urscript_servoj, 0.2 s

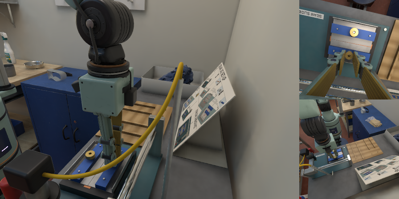R joints 3 32 113 0 35 -7, 714 -39 82, 0 0 -100, -7 100 0, 25. Torso joints 155. Camera 899 -373 439, -23 87 -44, 96 28 5
servoj([0.0569, 0.5546, 1.9776, 0.0025, 0.6119, -0.1272])
rq_move(219)
set_torso([0.155])

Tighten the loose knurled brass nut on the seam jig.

servoj([0.0553, 0.5562, 1.9767, 0.0033, 0.6112, 0.2220])
rq_move(255)
